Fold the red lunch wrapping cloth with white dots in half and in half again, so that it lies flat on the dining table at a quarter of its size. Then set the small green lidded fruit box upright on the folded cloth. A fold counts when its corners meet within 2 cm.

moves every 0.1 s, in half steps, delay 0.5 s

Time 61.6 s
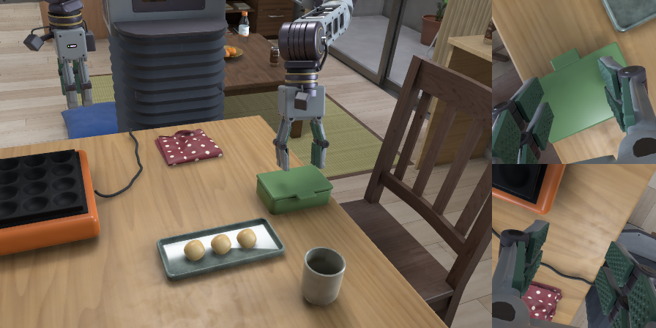C532 R415609477500600500455500589062e322567515 L535623444506594467402501483061e562572560

L518492515514560493510
L520492514514560493500
L520492514514560493510
L520492516514560493500
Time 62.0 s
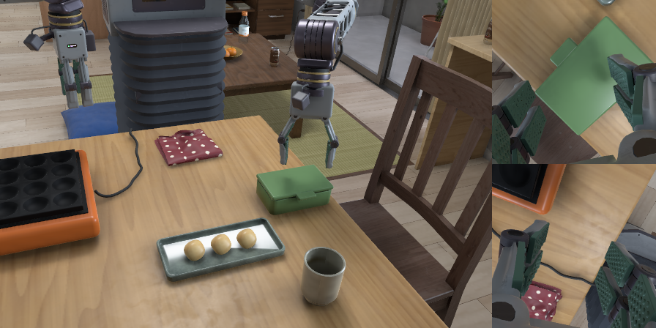C532 R415609477500600500455500589062e322567515 L540622447500597476404506526085e562569559

L520494516514558491510
L520494516514558491500e476484481
L517492513513550493500e476480481
L509492507505526496500e484492484
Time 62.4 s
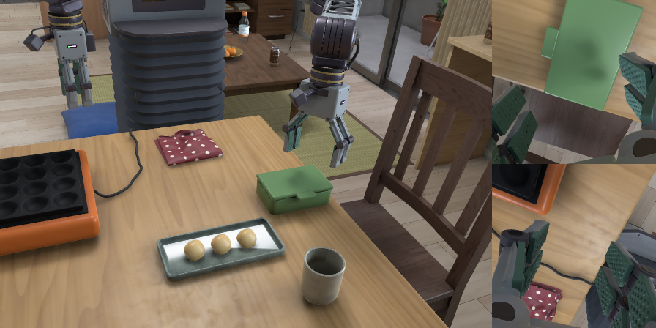C532 R415609477500600500455500589062e322567515 L544621449496599488426505567102e560567557

L501498504502506499500e487504492
L501498502500500500500e489502493
hold
hold
